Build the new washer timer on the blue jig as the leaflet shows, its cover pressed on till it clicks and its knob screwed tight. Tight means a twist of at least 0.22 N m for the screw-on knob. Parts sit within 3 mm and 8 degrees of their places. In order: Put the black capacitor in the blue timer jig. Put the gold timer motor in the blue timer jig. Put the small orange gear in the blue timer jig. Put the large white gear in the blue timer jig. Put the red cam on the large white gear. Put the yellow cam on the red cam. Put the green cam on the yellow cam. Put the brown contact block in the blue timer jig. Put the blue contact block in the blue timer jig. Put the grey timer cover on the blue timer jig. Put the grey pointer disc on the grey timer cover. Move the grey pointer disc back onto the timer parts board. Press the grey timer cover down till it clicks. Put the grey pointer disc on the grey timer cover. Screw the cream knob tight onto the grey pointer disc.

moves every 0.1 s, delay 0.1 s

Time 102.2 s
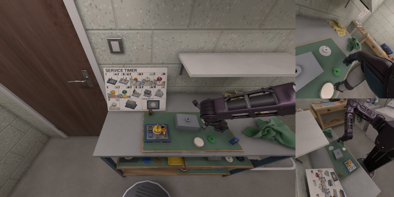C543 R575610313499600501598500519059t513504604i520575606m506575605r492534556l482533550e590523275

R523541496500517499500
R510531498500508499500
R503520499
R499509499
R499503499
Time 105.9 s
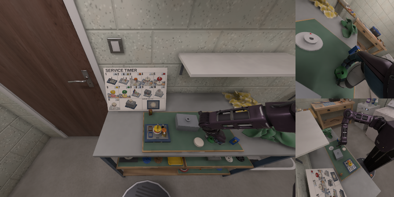C543 R588636311500600501599500486035t512514604i520562605m505561605r492534554l482533549e593543280

Rt502528492i498485496m500488496r500500498l501501498
R500502499r500500498
Rr500500498l500500498
R500501499i498486497r500500498l500500498
R500497499
R499489499500499500500r500500498l500500498
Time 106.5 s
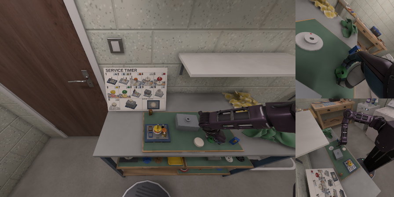C543 R588636311500600501599500486033t512515604i521561605m505561604r492534551l482533546e593543280

R495475500500495500500
R487462501500489500500e501471491
R476453502500479499500t503527492r500501499l500501499e497464491
R465449503500469499500e494460490
R454450505500458500500e492461489
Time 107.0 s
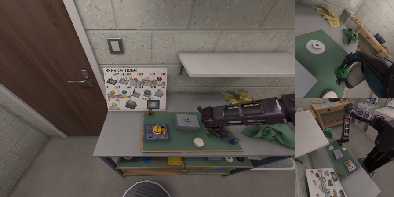C543 R582622312500600501600500505033t512515604i521561605m505561604r492534548l482534543e593534277

R446455506499450500500e490464490
R441466507499446500500i497485496r500501499l500501499e490471493
R440478507500445500500e490482497
R440489507500444500500e501502500
R440497506500444500500e514524502
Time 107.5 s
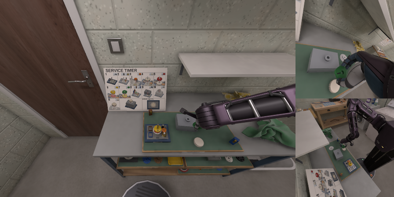C543 R557605315500600500564499577033t512515604i520561605m505561604r492535547l482535542e589518274

R440500507500444501500e519537503
R441501508500444501500e509528506
R441500508500445501500e495510511
R441500507500445500500e484496515
R446500507500451501500e478491517
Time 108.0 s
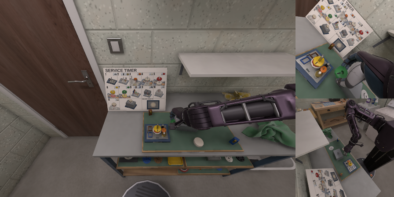C543 R528604318501600500477500597033t512515604i520561605m505561604r492535547l482535542e591527277

R456500506500459501500e476488515
R468502504500470502500e478490513
R479504503500481501500
R489508502500491501500
R495510501
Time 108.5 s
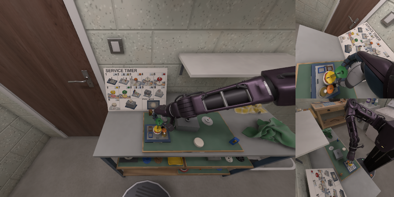C543 R512606320501600500430500571033t512515604i520561605m505561604r492535547l482535542e580522284

R499508500
R500505500
hold
hold
hold
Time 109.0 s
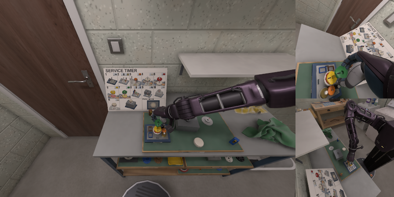C543 R512609321500600500429500571033t512515604i520561605m505561604r492535547l482535542e580526286

hold
R499501499499500501500
R499503499498500501500
R499505499m501489497r499501500
R499506499
R499506500
R499506500
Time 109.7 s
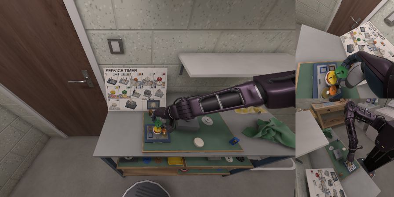C543 R512610321499600498429500571033t512515604i520561605m505561605r491536547l482535542e580527286

R499506500
R498506500
R498506499
R498505499
hold
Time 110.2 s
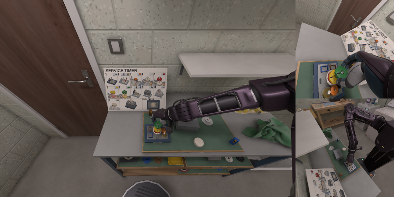C543 R512613321499600498429500571033t512515604i520561605m505562605r491536547l482535542e581530287

hold
R499500499
hold
R499500499t505527492m500488497
R499503499
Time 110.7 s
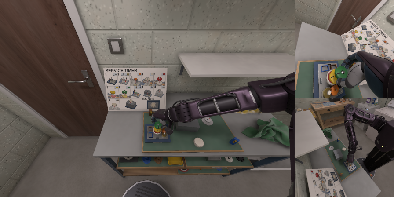C543 R512614321499600498429500571033t512516604i520561605m505562605r491536547l482535542e581531287

R499507499
R499515499
R498520499
R498519499
R499513499
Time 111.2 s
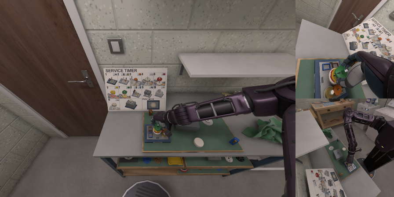C543 R512619321499600498429500571033t513516604i520561605m505562605r491536547l482535542e582536288

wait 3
Rt502521495i498488497m500491498
Rt501507499i499496499m500497499
Rt500499500i500501500m500501500
Rt500497500i500503500m500503500
R498499499t500495500i500505500m500505500
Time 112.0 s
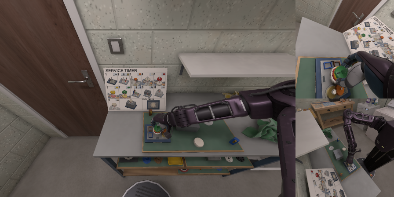C543 R512622321499600498429500571036t513515604i520563605m505563605r491536547l482535542e582540289

R498498499t500487500i500514500m500514500r500500501l500499503
R499493499499504500500t500489500i500511500m500512500r500498505l500499504
R499486499499510501500t500494500i500507500m500507500l501498505
R499472500498520503500r500499503l500500503e505489493
R499460500498530504500r500500502l500500502e504484492
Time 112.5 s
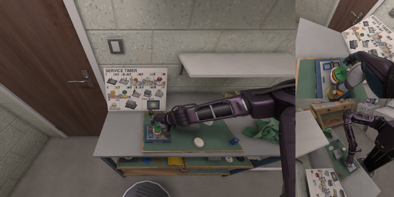C543 R512620321498600497433501574061t513503605i520576606m505576606r491534551l482534546e583539288

R500459500498541505500i500499500e499486496
R499466499498549506500r500500502l500500501e492491503
R499480501499553507500l501500501e483499512
R497490506500554507500r500500502e468490518
R494498517501554507500l501500501e447476521
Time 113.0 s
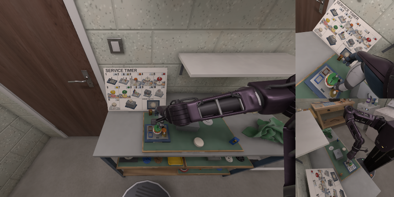C543 R512604321489599498485500599060t513503605i520575606m505576606r491534553l481534548e581534288

R490500530503555507500e433471521
R486502546505555506500e424478519
R482504558506553505500l500499501e429502520
R482513559506547504500e439527520
R484524552505540503500e445541518
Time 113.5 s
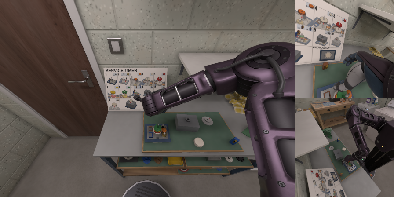C543 R508604338483597518574500568059t513503605i520575606m505576606r491534555l482533550e553526298

R488534537504529501500e454541512
R492538524503518501500e466539508
R495532511502509500500
R498522504
R500511500501500500500
